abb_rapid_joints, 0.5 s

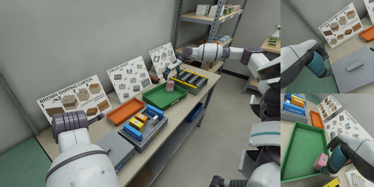R joints 124 73 -103 91 114 -53 -38, 737 -460 998, 0 0 -100, 68 74 0, 80, tips 21 7 153, 30 108 155, 6 108 155. L joints 108 79 -69 105 78 -69 23, 709 499 1125, 0 0 -100, -100 5 0, 48, tips 21 -24 153, 30 -92 155, 6 -92 155. Torso joints 447. Base. Camera 271 635 1671, 48 -65 -59, -80 -60 1
T_ROB_R: MoveAbsJ [124.0,72.7,-103.1,90.6,114.3,-53.2,-38.3], vmax, fine, tool0;
T_ROB_R: g_MoveTo 80.0;
T_ROB_R: Set_thumb [21.3,7.4,153.0];
T_ROB_R: Set_index [30.0,107.8,154.8];
T_ROB_R: Set_middle [6.0,107.9,154.6];
T_ROB_L: MoveAbsJ [108.3,79.5,-68.6,104.7,77.9,-69.2,23.1], vmax, fine, tool0;
T_ROB_L: g_MoveTo 47.6;
T_ROB_L: Set_thumb [21.4,-24.1,153.5];
T_ROB_L: Set_index [29.5,-92.0,154.7];
T_ROB_L: Set_middle [6.1,-92.3,154.6];
Set_torso [447.1];
Set_base [0.0,0.0,0.0];

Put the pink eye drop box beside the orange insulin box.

T_ROB_R: MoveAbsJ [119.6,71.6,-103.0,89.7,113.6,-49.5,-39.7], vmax, fine, tool0;
T_ROB_R: g_MoveTo 71.2;
T_ROB_R: Set_thumb [21.3,13.4,153.0];
T_ROB_R: Set_index [30.0,102.8,154.8];
T_ROB_R: Set_middle [6.0,102.9,154.6];
T_ROB_L: g_MoveTo 48.1;
T_ROB_L: Set_thumb [21.4,-24.0,153.4];
T_ROB_L: Set_index [29.5,-92.2,154.7];
T_ROB_L: Set_middle [5.7,-92.3,154.4];
Set_base [0.0,0.2,0.0];
